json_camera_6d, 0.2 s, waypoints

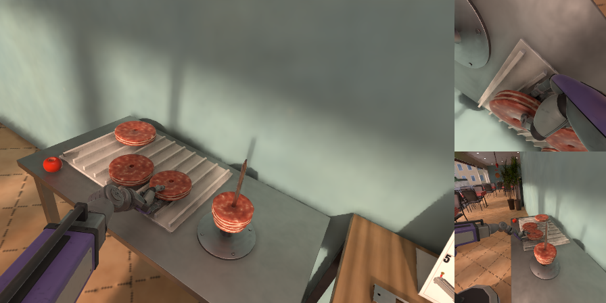R -220 134 895, 48 -44 76, -16 81 57, 27, tips 16 33 119, 23 75 123, 6 76 122, -8 29 65, -17 31 57. Base. Camera 725, 17 -81 -56
{"arm": {"position": [-0.220, 0.134, 0.895], "rotation": [0.861, 0.397, -0.317, -0.162, 0.806, 0.570], "gripper": 0.027, "thumb": [0.016, 0.033, 0.119], "index": [0.023, 0.075, 0.123], "middle": [0.006, 0.076, 0.122], "ring": [-0.008, 0.029, 0.065], "little": [-0.017, 0.031, 0.057]}, "base": [0.000, 0.000, 0.000]}

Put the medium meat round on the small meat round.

{"arm": {"position": [-0.216, 0.106, 0.875], "rotation": [0.847, 0.413, -0.334, -0.117, 0.759, 0.641], "gripper": 0.011, "thumb": [0.019, 0.060, 0.106], "index": [0.022, 0.055, 0.119], "middle": [0.005, 0.057, 0.116], "ring": [-0.008, 0.029, 0.063], "little": [-0.017, 0.031, 0.057]}, "base": [0.000, 0.000, 0.000]}
